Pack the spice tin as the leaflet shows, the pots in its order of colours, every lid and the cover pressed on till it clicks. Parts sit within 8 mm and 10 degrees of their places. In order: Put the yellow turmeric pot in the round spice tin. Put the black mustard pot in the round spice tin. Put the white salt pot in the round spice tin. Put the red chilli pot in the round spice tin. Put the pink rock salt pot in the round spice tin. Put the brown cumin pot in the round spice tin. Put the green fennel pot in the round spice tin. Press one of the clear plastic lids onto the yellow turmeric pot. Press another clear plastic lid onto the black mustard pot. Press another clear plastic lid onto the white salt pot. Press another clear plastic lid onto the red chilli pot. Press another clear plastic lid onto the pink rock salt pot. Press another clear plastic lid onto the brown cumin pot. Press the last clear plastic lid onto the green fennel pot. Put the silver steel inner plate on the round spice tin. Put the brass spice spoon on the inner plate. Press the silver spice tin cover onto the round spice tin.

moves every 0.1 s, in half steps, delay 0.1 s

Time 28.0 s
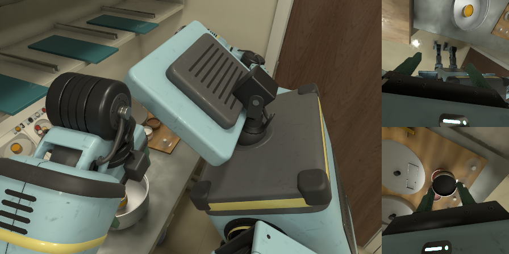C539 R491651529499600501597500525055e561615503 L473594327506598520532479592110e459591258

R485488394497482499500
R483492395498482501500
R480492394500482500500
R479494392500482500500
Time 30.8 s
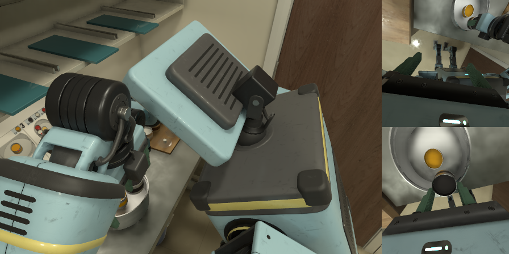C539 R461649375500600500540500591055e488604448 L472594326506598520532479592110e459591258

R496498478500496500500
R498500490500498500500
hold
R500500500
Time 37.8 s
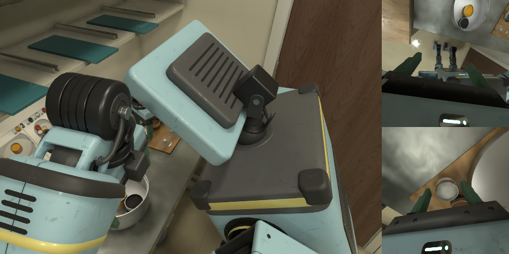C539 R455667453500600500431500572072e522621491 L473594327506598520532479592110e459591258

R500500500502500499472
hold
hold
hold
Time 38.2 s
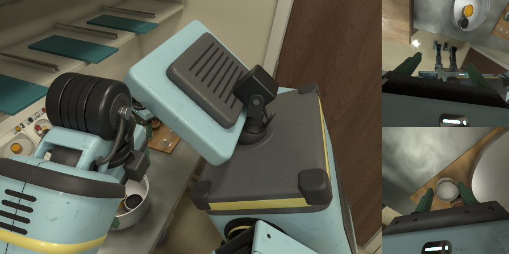C539 R455667453500600500431500572055e522621491 L473594327506598520532479592110e459591258

hold
hold
R500494500
R500484500e503486503
R500466500
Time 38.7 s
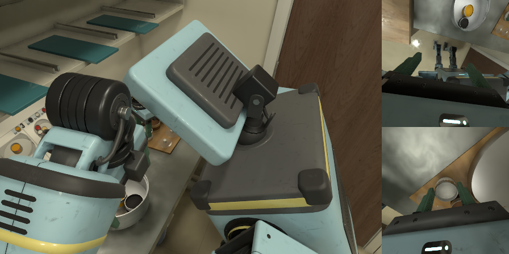C539 R455666453500600500431500572055e522621491 L472594327506598520532479592110e459591258

R500452500
R499450498
R499458498
R500470500
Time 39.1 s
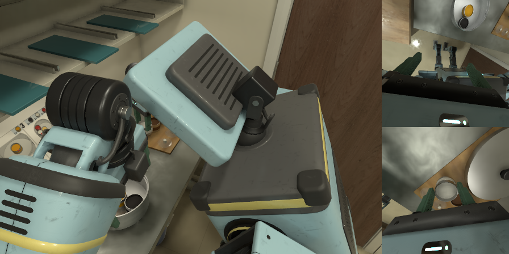C539 R455657453500600500431500572055e521616491 L473594327506598520532479592110e459592259

R500482500
hold
R500498500
hold
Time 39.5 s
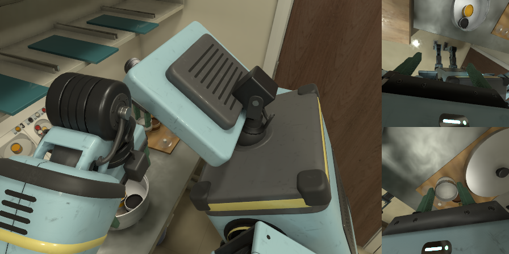C539 R455654453500600500431500572055e521615490 L473594327506598520532479592110e459592259

hold
R499498492500498500500
R498496479500494500500
R496490457500486500500
R495484438500480500500
R492480419500476500500e460482468
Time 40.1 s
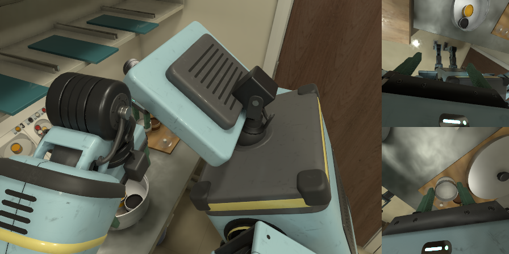C539 R455653449500600500427500569055e518614489 L473594327506598520532479592110e459592259

R492482407500472500500
R491486400500470500500
R492492398498470501500
R492492398498470501500
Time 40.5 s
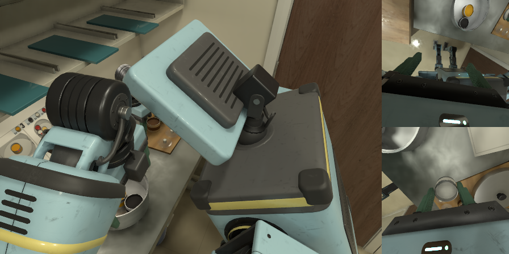C539 R453649430500600501415500553055e508611480 L473594327506598520532479592110e459591258

R494496395500470500500e448492439
R492500398500470500500e451488435
R493502400500470500500
R492502398500470500500
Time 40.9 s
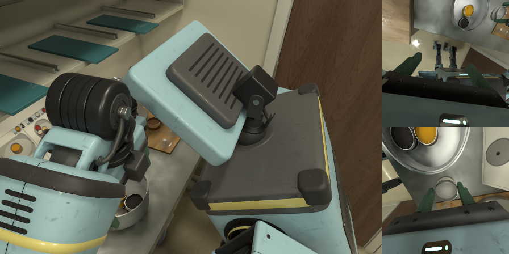C539 R451649407500600500405500533055e497610467 L472594327506598520532479592110e459592258

R490502397498470501500
R489502395498470501500
R489502395500470500500e468490414
R491504405501472502500
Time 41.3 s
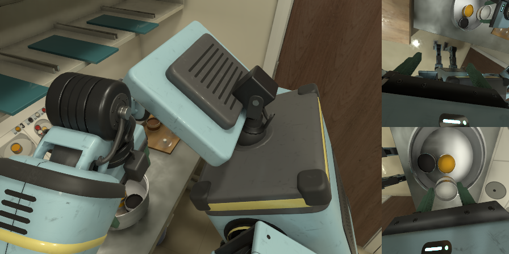C539 R449649385500600500401500510055e488610450 L473594327506598520532479592110e459591258

R493502417499476503500 L500500500
R495500433498480501500
R497498448500484500500
R499498464500490500500
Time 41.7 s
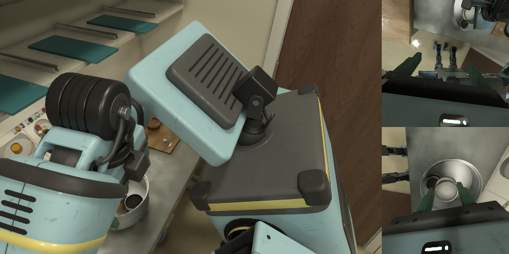C539 R448650367500600500400500492055e483608434 L472594327506598520532479592110e459591259

R499498477500494500500
hold
hold
R498500501
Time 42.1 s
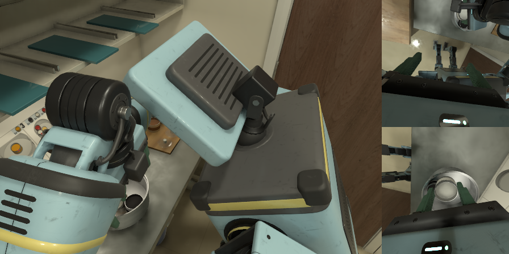C539 R447649361500600500401500486055e482608428 L472594327506598520532479592110e459591259

R497500499
hold
hold
hold
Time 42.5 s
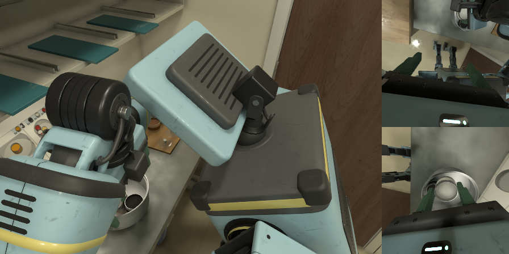C539 R447649361500600500401500487055e482608428 L472594327506598520532479592110e459591258

R500508500
R499518498
R499536498
R501548497
R502554499
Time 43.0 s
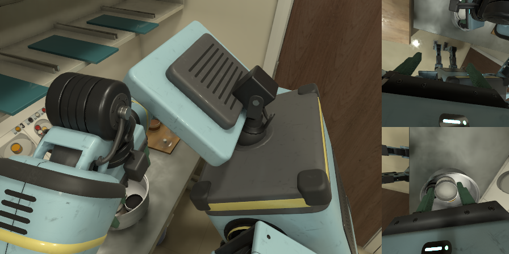C539 R447653361500600500401500487055e482611428 L472594327506598520532479592110e459591258

R502554499e500524506
R502546499
R500534500
R500526500
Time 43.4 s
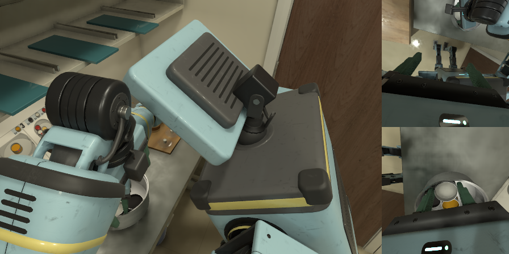C539 R447664361500600500401500487055e482616429 L472594327506598520532479592110e459591258

R498516501
R498508501
hold
hold
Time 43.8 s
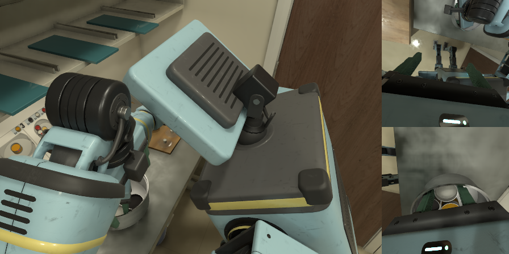C539 R447669361500600500401500487055e482618429 L472594327506598520532479592110e459591258

R500500500500500500514
R500500500500500500505
hold
hold
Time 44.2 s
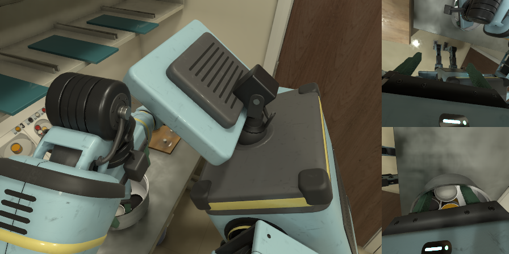C539 R447669361500600500401500487060e482618429 L472594327506598520532479592110e459591258

hold
hold
R500488500
R500474500
R500452500
